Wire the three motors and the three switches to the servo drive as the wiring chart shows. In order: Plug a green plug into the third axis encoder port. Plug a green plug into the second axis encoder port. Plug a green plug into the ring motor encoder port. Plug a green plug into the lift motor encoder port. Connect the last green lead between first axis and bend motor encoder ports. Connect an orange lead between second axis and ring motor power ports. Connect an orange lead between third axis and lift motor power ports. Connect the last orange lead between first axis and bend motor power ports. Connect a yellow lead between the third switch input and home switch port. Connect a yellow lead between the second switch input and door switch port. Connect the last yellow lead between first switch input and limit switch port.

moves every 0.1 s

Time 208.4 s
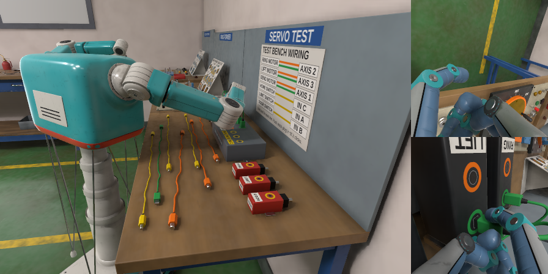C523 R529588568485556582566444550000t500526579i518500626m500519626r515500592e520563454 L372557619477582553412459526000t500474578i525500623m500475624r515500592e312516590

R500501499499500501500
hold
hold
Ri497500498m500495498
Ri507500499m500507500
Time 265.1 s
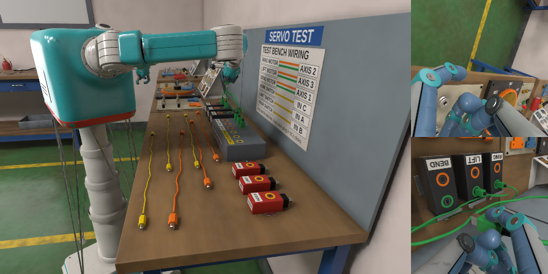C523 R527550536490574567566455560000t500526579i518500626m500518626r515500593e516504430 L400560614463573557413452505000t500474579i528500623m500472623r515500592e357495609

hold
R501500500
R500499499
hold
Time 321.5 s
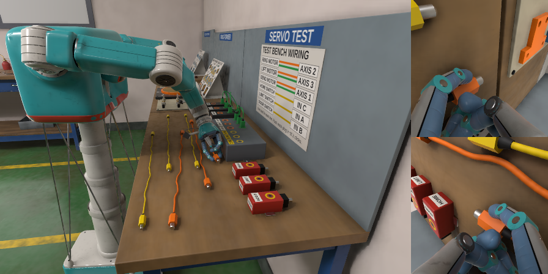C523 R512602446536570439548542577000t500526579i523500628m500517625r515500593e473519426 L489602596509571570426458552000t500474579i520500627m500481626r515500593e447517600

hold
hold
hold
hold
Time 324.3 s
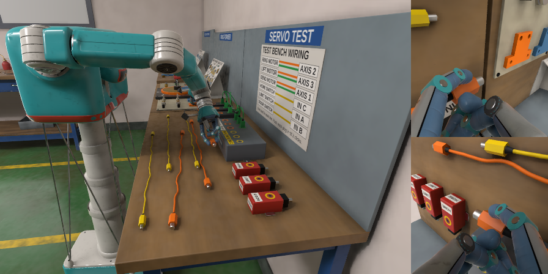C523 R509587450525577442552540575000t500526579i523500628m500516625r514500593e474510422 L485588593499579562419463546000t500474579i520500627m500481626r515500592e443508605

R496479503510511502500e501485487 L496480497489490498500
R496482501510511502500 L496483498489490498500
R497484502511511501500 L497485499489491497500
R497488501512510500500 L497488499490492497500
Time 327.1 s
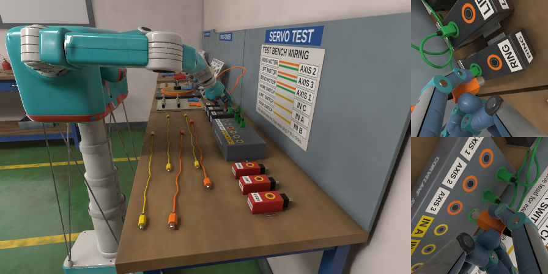C523 R521569495550579535586449495000t500526579i523500628m500515625r514500593e475509408 L505571594558579480421548462000t500474579i520500627m500481625r515500592e410499624

R508520515511499490500 L511520502492502487500
R506524510508498492500 L507523502494502490500
R504525506505498495500 L503524502497502493500
R502521504503498497500 L501521501
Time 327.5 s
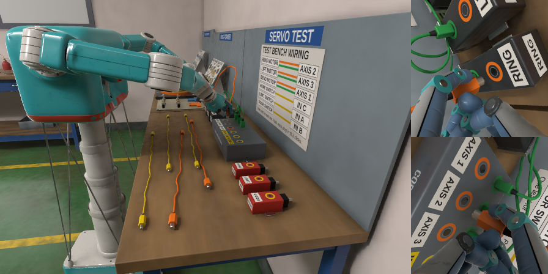C523 R524580499556570544581442491000t500526579i523500628m500515624r515500593e474521409 L508582594567569473427556460000t500474579i520500627m500481625r515500593e411507624

R501515502 L501515501
R500507500e500503503 L500506501
L499501501
hold
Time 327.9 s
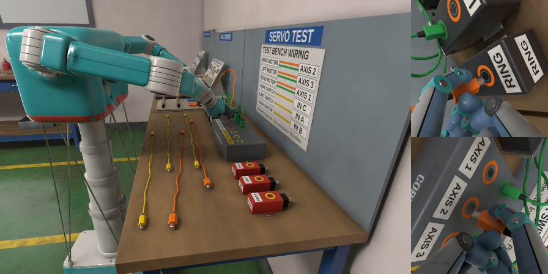C523 R524583499556569545580441491000t500526579i523500628m500515624r515500592e473524410 L509585595567569473427556460000t500474579i520500627m500481625r515500592e413510624

hold
hold
hold
hold
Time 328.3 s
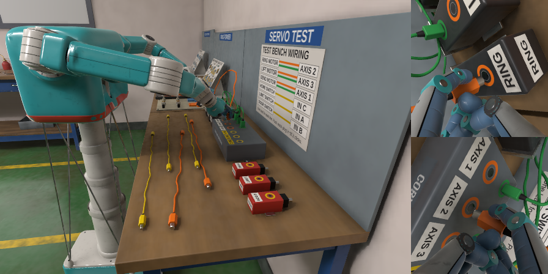C523 R524583499556570545580441491000t500526579i523500628m500515624r515500593e473524409 L509585595567569473427556460000t500474579i520500627m500482625r515500593e413510624

hold
hold
hold
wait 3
R499499500501500499500 L499498500499500499500
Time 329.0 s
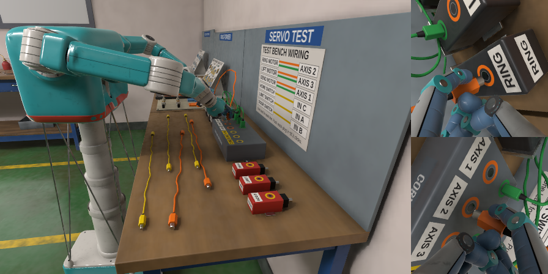C523 R524583499556570545580441491000t500526579i523500628m500515624r514500593e473524409 L509585595567569473427556460000t500474579i520500627m500482625r515500592e413510624

R499500500502500497500 L499499499498500498500
R498502500502500496500 L498500500498500497500
R498502500502500495500 L498501500499500497500
R498501500503500495500 L499501499499500497500
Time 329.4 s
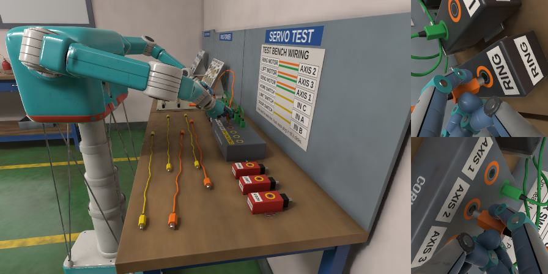C523 R524585499560565547577437489000t500526579i523500628m500515624r515500593e472528408 L509586595570566472429557459000t500474579i520500627m500482625r515500593e412511624

R498501501503500495500 L499501498498501497500
R498501500503500496500 L499500500498500497500
R498501501502500496500
L499498499499500498500
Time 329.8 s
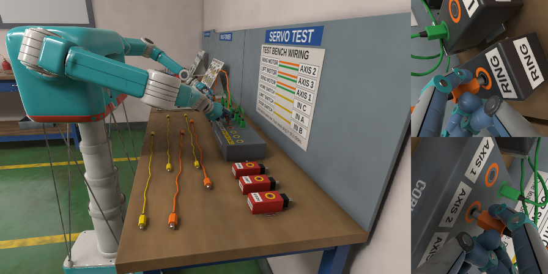C523 R524586500564559550573433487000t500526579i523500628m500515624r515500592e471533407 L509586595572563470431559458000t500474579i520500627m500482625r515500593e410514624

R499498500 L499498499
L499499500500500500500
R499498500501500500500
hold
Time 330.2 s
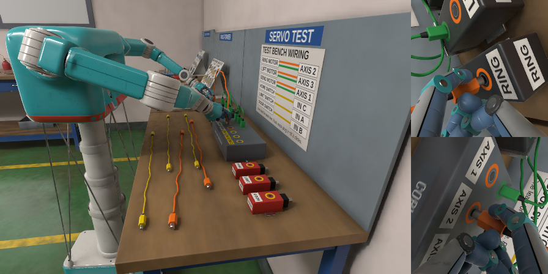C523 R524586500564559550573433486000t500526579i523500628m500515624r514500593e471533406 L509587594572562470432559458000t500474579i520500627m500482625r515500592e410515625

hold
hold
hold
hold
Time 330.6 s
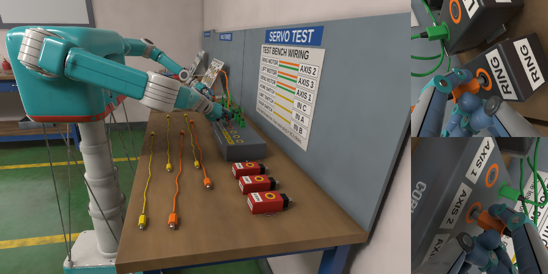C523 R524586500564558550573433486000t500526579i523500628m500515624r515500593e470534406 L509587594572562470432559458000t500474579i520500627m500482625r515500593e410515625

hold
hold
L499499500
hold
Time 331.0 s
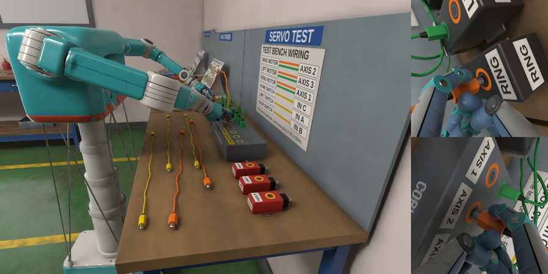C523 R524586500564558550573433486000t500526579i523500628m500515624r514500593e470534406 L508587594572562470431559458000t500474579i520500627m500482625r515500592e410515625

L499499500
L499499500
L499499499
L500499499
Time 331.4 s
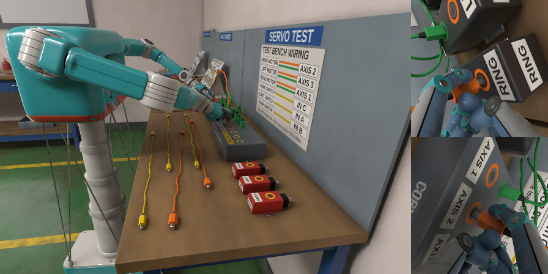C523 R524586500564559550573433486000t500526579i523500628m500515624r515500593e470534406 L508587594572562470432559458000t500474579i520500627m500482625r515500593e410515625

hold
L499499500
hold
L499499500
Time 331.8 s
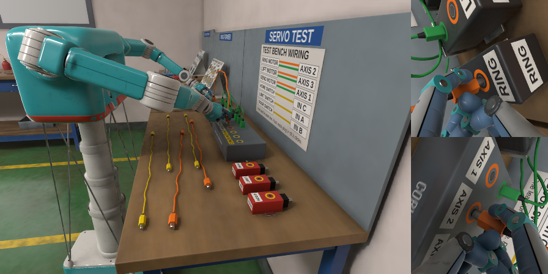C523 R524586500564558550573433486000t500526579i523500628m500515624r515500592e470534406 L509588594572562470432559458000t500474579i520500627m500482625r515500593e410515624

L499500500
hold
L499500500
hold
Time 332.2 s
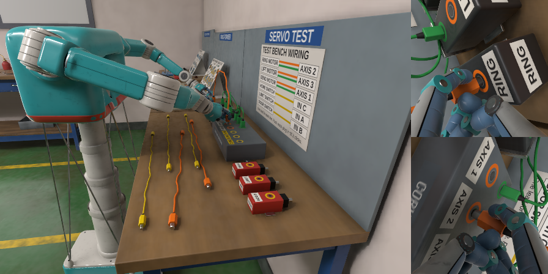C523 R524586500564558550573433486000t500526579i523500628m500515624r514500593e470534406 L508588594573562470432559458000t500474579i520500627m500481625r515500592e410516624

L499500500
hold
L499500500
L500501500
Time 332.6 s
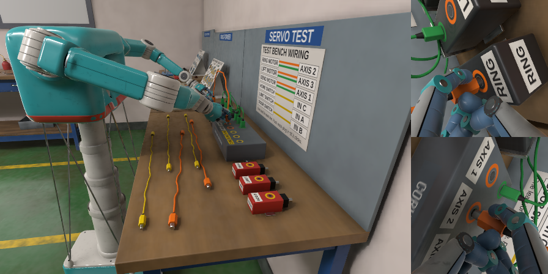C523 R524586500564558550573433486000t500526579i523500628m500515624r515500593e470534406 L508588594573562470432560458000t500474579i520500627m500481625r515500593e410516624

hold
L499501500
L498502500
hold
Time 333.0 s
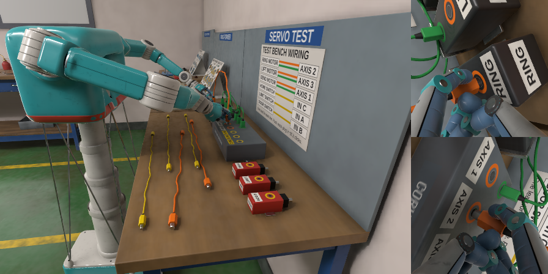C523 R524586500564558550573433486000t500526579i523500628m500515624r514500593e470534406 L508589594573562470432560458000t500474579i520500627m500481625r515500592e410517624

L499502500
hold
hold
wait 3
R500499501
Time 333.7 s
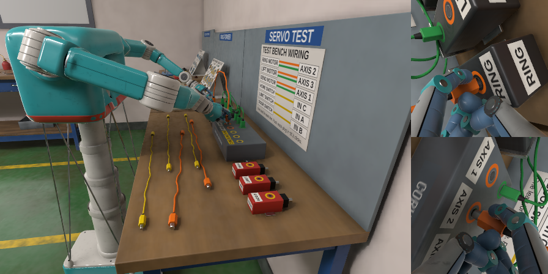C523 R524586500564558550573433486000t500526579i523500628m500515624r515500592e470534406 L509589594573561470432560457000t500474579i520500627m500481625r515500593e410517624

R500500501
R500500500
hold
R500499500
R500500500
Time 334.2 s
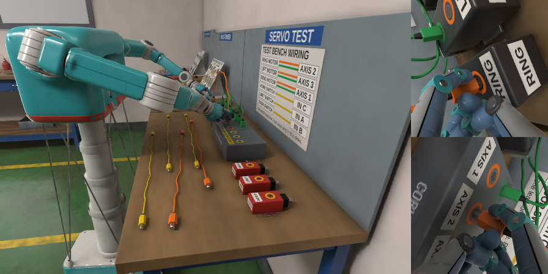C523 R524587500564558550573433486000t500526579i523500628m500515624r514500593e470534407 L509589594573561470432560457000t500474579i520500627m500481625r515500592e410517624

hold
hold
R500500500 L499501500
hold
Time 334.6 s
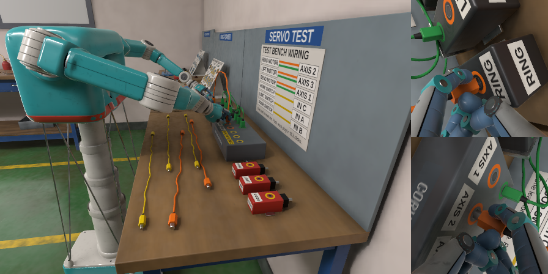C523 R524587500564558550573433486000t500526579i523500628m500515624r515500593e470534407 L508589594573561470432560457000t500474579i520500627m500481625r515500593e410517624

hold
R499500500
hold
R499500500
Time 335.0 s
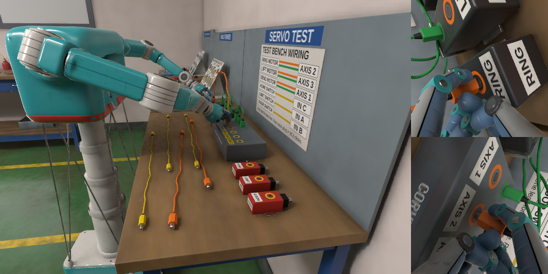C523 R524587500564558550572433486000t500526579i523500628m500515624r514500593e470535407 L508589594573561470432560457000t500474579i520500627m500481625r515500592e410517624

hold
R500501500
hold
R500501500
